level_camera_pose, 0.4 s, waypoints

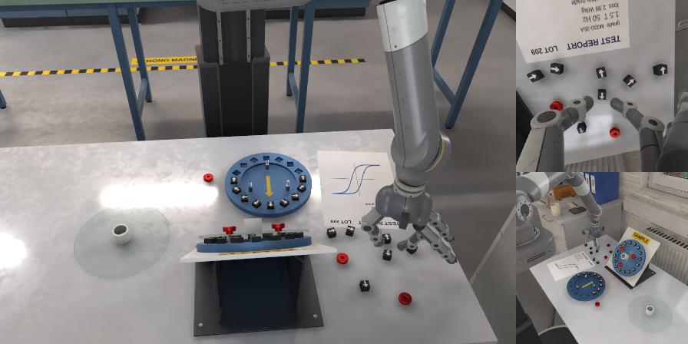R 310 800 619, 2 100 0, 97 -2 -23, 28, tips 0 -27 176, 30 125 157, 0 25 178, -30 125 157. Base. Camera 1600, 0 69 73, 100 -1 0
R577700405502600500597498477028t500500500i500500500m500500500r500500500 B500500500

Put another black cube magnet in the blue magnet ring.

R578708404503600499597497476029i500501501m500501500r500499500
